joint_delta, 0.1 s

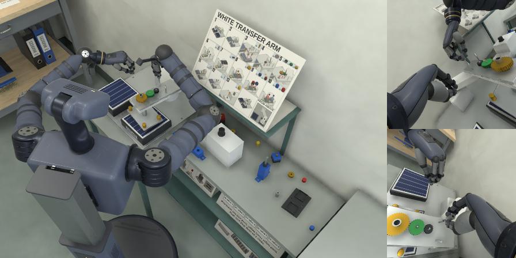R joints 77 24 -57 86 61 -81 20, 631 -58 1011, 0 0 -100, 84 54 0, 6, tips 15 35 124, 24 55 125, 7 57 125, -10 43 56, -22 41 51. L joints 68 37 -59 77 114 -49 -50, 652 83 987, 20 -48 -86, -32 79 -52, 0, tips 15 -41 124, 23 -50 125, 7 -50 125, -10 -41 61, -22 -40 55. Torso joints 638. Base. Camera -496 -497 2101, 61 15 -78, 22 -98 -2

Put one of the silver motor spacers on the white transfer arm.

R496504503504500505501494t501508497i499495498m500496498r500500500l501499501 L500500500500500500500500t500496499i499502499m500502499r500500501l500500500 B500500500
